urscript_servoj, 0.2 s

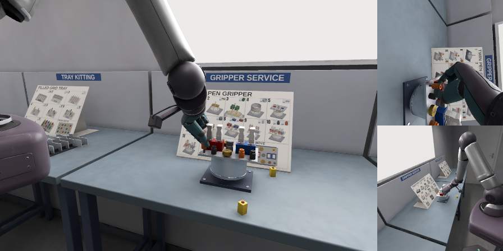R joints 17 38 -16 118 -77 -46 -11, 517 -138 127, 49 -28 -83, 50 87 -1, 3, tips 15 34 124, 16 60 125, 7 45 62, -10 43 56, -22 42 51. Torso joints 786. Base. Camera 38 -441 311, 78 59 -23, 60 -80 1
servoj([0.2959, 0.6556, -0.2811, 2.0564, -1.3390, -0.8049, -0.1998])
rq_move(247)
set_thumb([0.015, 0.034, 0.124])
set_index([0.016, 0.060, 0.125])
set_middle([0.007, 0.045, 0.062])
set_ring([-0.010, 0.043, 0.056])
set_little([-0.022, 0.042, 0.051])
set_torso([0.786])
set_base([0.000, 0.000, 0.0000])

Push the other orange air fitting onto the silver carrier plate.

servoj([0.2984, 0.6750, -0.2778, 2.0547, -1.3177, -0.8091, -0.2250])
rq_move(255)
set_thumb([0.016, 0.045, 0.121])
set_index([0.018, 0.049, 0.121])
set_middle([0.007, 0.045, 0.063])
set_little([-0.021, 0.042, 0.051])
